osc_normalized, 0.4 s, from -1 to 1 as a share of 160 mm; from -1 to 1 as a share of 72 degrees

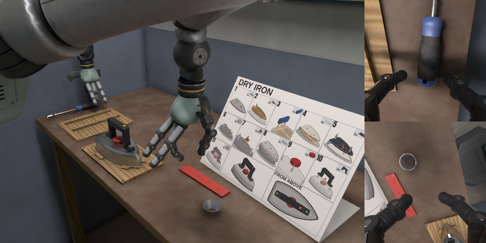R 382 -311 177, 0 0 -100, -90 43 0, 36, tips 0 -28 145, 23 102 130, 0 26 146, -23 102 129. L 640 468 43, -2 -7 -100, 26 96 -7, 51, tips 0 36 145, 23 -103 129, 0 -34 147, -23 -103 129. Base. Camera -107 -692 550, 69 58 -43, 64 -77 -1

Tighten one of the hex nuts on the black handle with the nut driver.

[-0.004, 0.003, 0.003, 0.000, 0.000, 0.000, 0.42, 0.000, 0.000, 0.000, 0.000, 0.000, 0.000, 0.000, 0.000, 0.000, 0.000, 0.000, 0.000, 0.005, 0.004, -0.119, 0.000, 0.000, 0.000, 0.18, 0.000, 0.000, 0.000, 0.000, 0.000, 0.000, 0.000, 0.000, 0.000, 0.000, 0.000, 0.000, 0.000, 0.000, 0.000]
